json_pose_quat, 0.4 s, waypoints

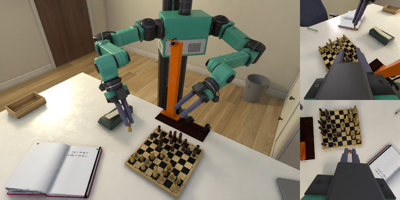R 556 -349 144, 40 28 -87, 57 -82 0, 12. L 540 -146 158, 22 -82 -53, -97 -26 0, 40. Camera 1090 -350 654, -78 12 -61, 15 99 0
{"right": {"position": [0.556, -0.349, 0.144], "rotation": [0.076, -0.924, -0.288, -0.240], "gripper": 0.012}, "left": {"position": [0.540, -0.146, 0.158], "rotation": [0.294, 0.693, -0.532, 0.388], "gripper": 0.040}}

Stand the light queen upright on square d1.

{"right": {"position": [0.687, -0.299, 0.131], "rotation": [0.054, -0.943, -0.207, -0.256], "gripper": 0.000}, "left": {"position": [0.540, -0.145, 0.158], "rotation": [0.295, 0.692, -0.532, 0.388]}}
